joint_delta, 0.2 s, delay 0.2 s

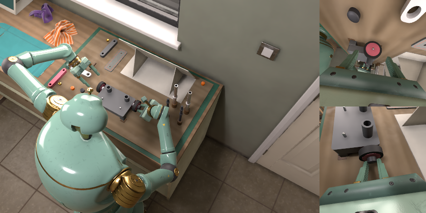R joints 49 7 -51 95 -144 88 103, 452 115 849, -4 72 -69, 94 26 21, 25. L joints 61 102 -76 104 162 -70 -78, 365 425 893, 19 -68 -71, 97 26 1, 80. Torso joints 259. Base. Camera -4 -502 2248, 34 35 -88, 72 -69 0

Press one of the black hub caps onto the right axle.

R500505501503499502504475 L500500501501499500501500 B500500501
